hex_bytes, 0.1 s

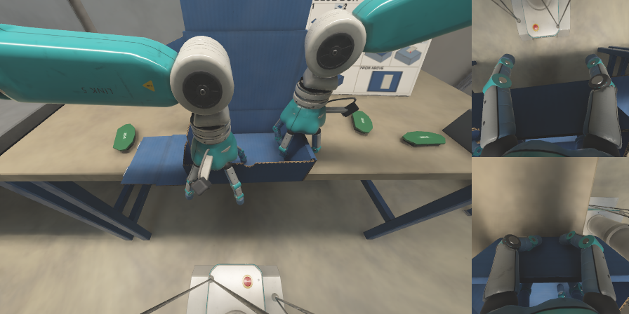R 135 281 264, 0 100 0, -69 0 -72, 36, tips 0 -26 122, 27 0 122, 0 23 121, -24 0 121. L -38 295 192, 0 100 -1, -77 -1 -63, 126, tips 0 72 123, 73 0 123, 0 -73 123, -72 0 123. Base. Head 0 50. Camera 1108, 0 77 64, 100 0 0

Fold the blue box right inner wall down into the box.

8117F5805800800800DA08008137F18008008008067EC7F58148007F5800800800800800800004800800800800800800800800800800800800800800800800800
